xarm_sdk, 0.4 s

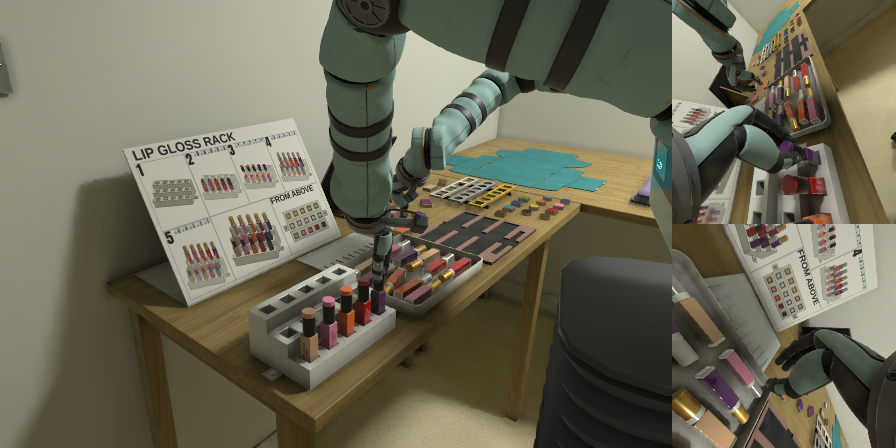R 501 -287 93, -9 -33 -94, 96 -28 0, 22, tips 13 22 105, 18 56 106, 4 57 105. L 442 -17 106, 0 0 -100, -17 99 0, 10, tips 13 -26 104, 18 -49 105, 3 -49 105. Base. Camera 224 652 466, 37 -85 -37, -92 -40 0
right.set_servo_cartesian([500.8, -287.4, 93.2, 179.8, 20.0, 73.6])
right.set_gripper_position(227)
right.move_thumb(13.2, 22.3, 104.8)
right.move_index(17.9, 56.1, 105.7)
right.move_middle(3.8, 56.8, 105.0)
left.set_servo_cartesian([441.6, -17.0, 105.8, 179.8, 0.2, -170.5])
left.set_gripper_position(110)
left.move_thumb(12.8, -26.3, 104.1)
left.move_index(17.6, -49.3, 105.5)
left.move_middle(3.4, -49.4, 104.7)
base.move(0.0, 0.0, 0.0)

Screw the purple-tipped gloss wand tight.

right.set_servo_cartesian([501.3, -287.6, 92.8, 179.8, 20.0, 73.6])
right.set_gripper_position(228)
right.move_thumb(13.0, 21.7, 104.8)
right.move_index(17.9, 56.0, 105.7)
right.move_middle(3.8, 56.7, 105.1)
left.set_servo_cartesian([442.9, -15.1, 104.8, 179.6, -0.3, -211.9])
left.set_gripper_position(0)
left.move_thumb(14.1, -39.7, 99.5)
left.move_index(16.8, -39.0, 101.7)
left.move_middle(3.6, -45.8, 103.3)
base.move(0.0, 0.1, 0.0)
